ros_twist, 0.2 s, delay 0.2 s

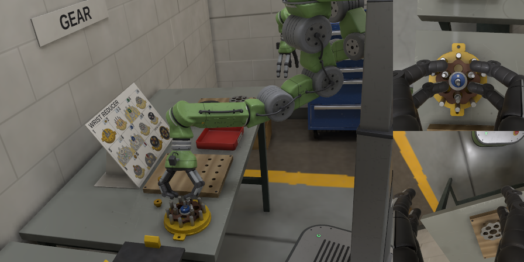R 377 -372 144, 0 0 -100, 0 100 0, 126, tips 18 -74 147, 18 74 147, -18 74 147, -18 -74 147. L 320 626 77, -15 45 -88, 95 31 0, 29, tips 19 22 130, 18 -22 130, -18 -22 131, -18 22 131. Base. Camera -320 1330 761, 55 -71 -44, -82 -55 -14

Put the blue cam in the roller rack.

right_twist: {linear: {x: 0.000, y: 0.000, z: 0.000}, angular: {x: 0.00, y: 0.00, z: 0.00}}
right_gripper: {position: 0.126}
right_thumb: {thumb_x: 0.000, thumb_y: 0.000, thumb_z: 0.000}
right_index: {index_x: 0.000, index_y: 0.000, index_z: 0.000}
right_middle: {middle_x: 0.000, middle_y: 0.000, middle_z: 0.000}
right_ring: {ring_x: 0.000, ring_y: 0.000, ring_z: 0.000}
left_twist: {linear: {x: -0.002, y: 0.002, z: -0.096}, angular: {x: 0.00, y: 0.00, z: 0.00}}
left_gripper: {position: 0.029}
left_thumb: {thumb_x: 0.000, thumb_y: 0.000, thumb_z: 0.000}
left_index: {index_x: 0.000, index_y: 0.000, index_z: 0.000}
left_middle: {middle_x: 0.000, middle_y: 0.000, middle_z: 0.000}
left_ring: {ring_x: 0.000, ring_y: 0.000, ring_z: 0.000}
cmd_vel: {linear: {x: 0.000, y: 0.000}, angular: {z: 0.00}}
